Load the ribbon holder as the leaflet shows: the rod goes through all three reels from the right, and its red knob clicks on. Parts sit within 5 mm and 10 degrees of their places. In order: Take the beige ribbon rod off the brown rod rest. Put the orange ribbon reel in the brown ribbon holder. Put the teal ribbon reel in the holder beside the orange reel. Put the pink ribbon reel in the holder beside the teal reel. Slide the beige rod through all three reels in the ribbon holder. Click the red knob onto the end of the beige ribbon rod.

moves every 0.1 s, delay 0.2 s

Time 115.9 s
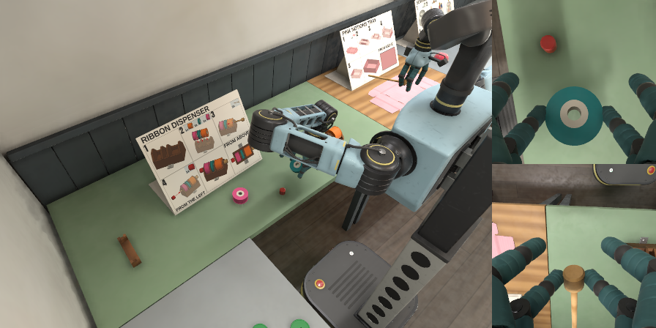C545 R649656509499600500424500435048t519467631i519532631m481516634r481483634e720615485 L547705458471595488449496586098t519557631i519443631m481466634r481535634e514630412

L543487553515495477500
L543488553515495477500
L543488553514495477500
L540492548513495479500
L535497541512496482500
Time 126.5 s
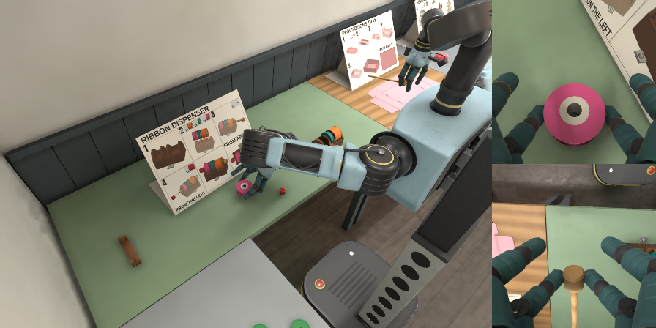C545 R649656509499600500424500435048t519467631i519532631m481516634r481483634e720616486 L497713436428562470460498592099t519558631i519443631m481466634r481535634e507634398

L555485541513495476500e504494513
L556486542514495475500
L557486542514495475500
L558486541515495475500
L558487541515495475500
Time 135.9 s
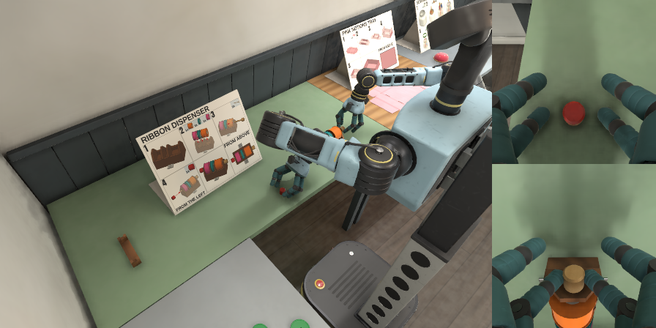C545 R604715516480597484562499421048t519467631i519532631m481516634r481483634e690652511 L530721436441567455439499579048t519532631i519468631m481468631r481532631e519638419

hold
hold
Lm500508500r500492500
Lm500508502r500492502
Lm500508502r500492502
Lm500509501r500491501
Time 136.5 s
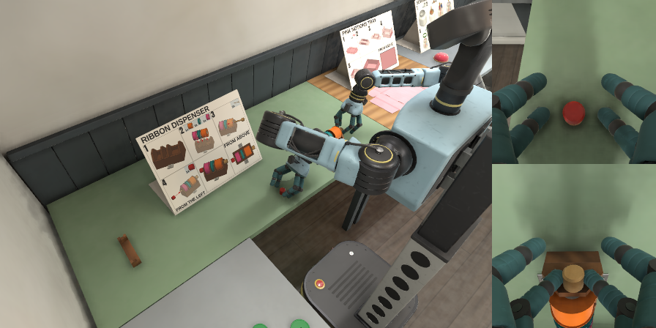C545 R602715515480597483562499421048t519467631i519532631m481516633r481483634e688653512 L530721436441567455439499579048t519532631i519468631m481469631r481531631e519638419

Lm500511500r500489500
Lm500512499r500488499
Lm500512498r500488498
Lm500512498r500487498
Lm500513497r500487497
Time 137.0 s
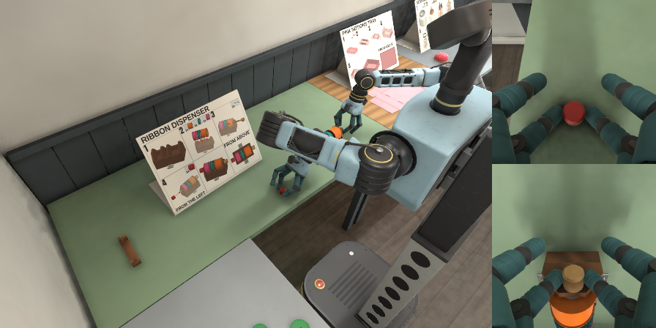C545 R602715515480597483562499421048t519467631i519532631m481516633r481483634e688653512 L530721436441567455439499579048t519532631i519468631m481483633r481517633e519638419

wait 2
R500500499 L500496498
R499500499 L500492499501500499500
L502486503503500496500
R499500499 L505482508506500492500
L509482516512500485500
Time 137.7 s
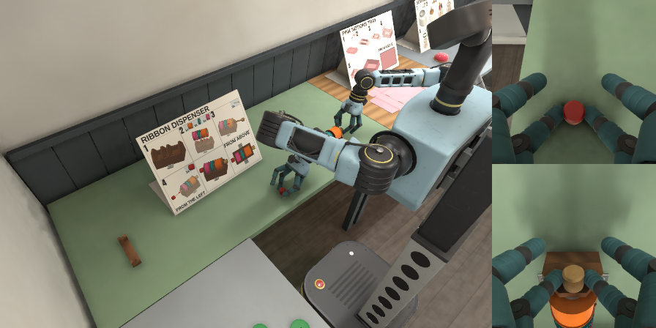C545 R602715515480597483562499421048t519467631i519532631m481516633r481483634e688653512 L530720436441567455439499579048t519532631i519468631m481484634r481517634e519637419

L514485524517500478500
L518490531522500472500
L520494536525500468500
L522496539527500466500
L522498540528500464500
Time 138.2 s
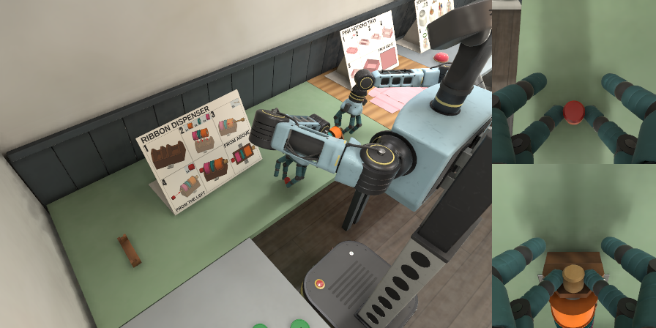C545 R602715515480597483562499421048t519467631i519532631m481516634r481483634e688653512 L536714446463589472439500579048t519532631i519468631m481484634r481517634e511631408

L524499541528500464500
L524500542529500464500
L525500542529499464500e493524470
Re498498502 L525501542529499465500e497528476
L524503540527499468500
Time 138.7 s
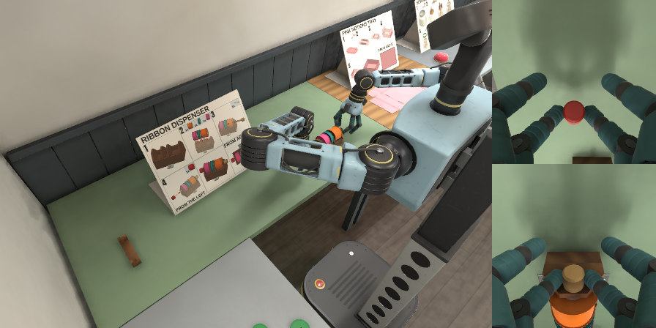C545 R602715515480597483562499421048t519467631i519532631m481516634r481483634e688654512 L548714464513599509439501579048t519532631i519468631m481484634r481517634e506637394

L522505537524499472500
L520507530518499479500
L518508523512499486500
L514507514
L510506508
